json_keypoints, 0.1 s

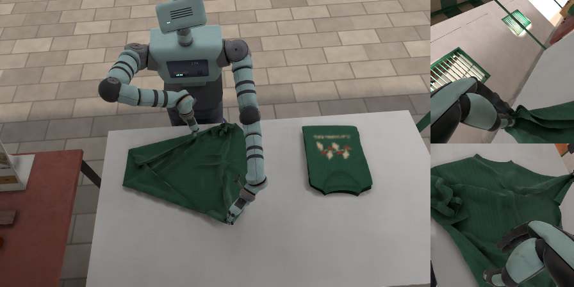R 332 1 121, -38 -19 -91, 81 41 -42, 37, tips 13 14 105, 17 64 105, 4 64 105. L 783 153 114, 39 -31 -87, -69 52 -50, 0, tips 12 -31 106, 18 -41 105, 6 -43 107. Base. Camera 1093 126 1284, -50 -1 -87, 4 100 -4
{"right": {"points": [377.6, 24.0, 230.2, 309.4, -10.4, 133.4, 355.6, 13.1, 109.3], "thumb": [12.6, 14.4, 104.7], "index": [17.4, 63.8, 104.8], "middle": [3.6, 64.4, 104.9]}, "left": {"points": [736.1, 190.1, 218.4, 776.5, 158.5, 109.5, 790.3, 148.1, 119.5], "thumb": [12.3, -30.5, 105.7], "index": [18.4, -40.7, 105.1], "middle": [6.3, -43.2, 107.0]}, "base": [0.0, 0.0, 0.000]}

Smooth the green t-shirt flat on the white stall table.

{"right": {"points": [377.2, 24.3, 230.4, 308.9, -10.1, 133.6, 355.2, 13.4, 109.5], "index": [17.3, 64.0, 104.8], "middle": [3.6, 64.6, 105.0]}, "left": {"points": [735.6, 195.7, 218.1, 776.0, 164.1, 109.1, 789.8, 153.7, 119.1], "thumb": [15.5, -57.4, 93.8], "index": [15.5, -25.5, 97.9], "middle": [4.3, -32.6, 101.3]}, "base": [0.8, -8.2, 0.003]}
